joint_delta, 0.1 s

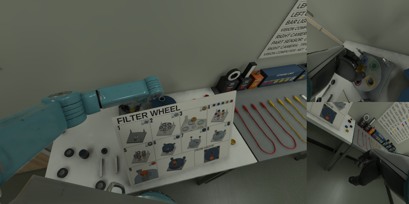R joints -53 10 56 129 70 -60 -38, 142 -466 86, 0 0 -100, 100 0 0, 44, tips 15 17 124, 24 76 126, 7 77 125. L joints 60 15 -77 72 35 -113 143, 486 187 50, 0 1 -100, 0 -100 -1, 28, tips 16 -25 124, 24 -69 125, 7 -69 125. Torso joints 366. Base. Head 10 52. Camera 123 14 615, 60 11 -79, 18 -98 0

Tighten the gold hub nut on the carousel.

R500500500500500500500501t500501500i500500500m500500500 L500503496507498503494499t500498500i500502500m500502500 B500500500
